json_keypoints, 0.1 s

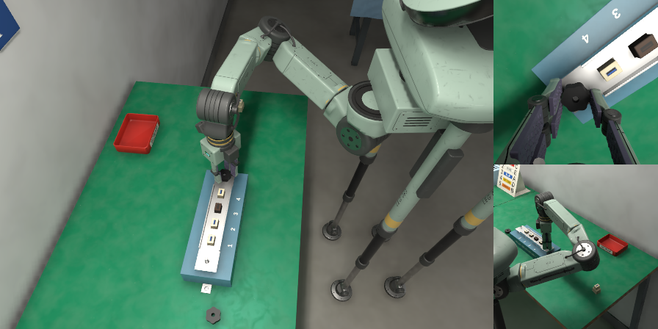R 597 82 99, 0 0 -100, 73 68 0, 33. Base. Camera 528 599 857, 1 -58 -81, -100 1 -2
{"arm": {"points": [596.4, 82.1, 219.1, 577.1, 63.9, 99.1, 616.0, 100.1, 99.1]}, "base": [0.0, 0.0, 0.000]}

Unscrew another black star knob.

{"arm": {"points": [597.7, 83.2, 219.0, 595.0, 73.6, 99.0, 600.7, 92.7, 99.0]}, "base": [0.1, 0.0, 0.000]}
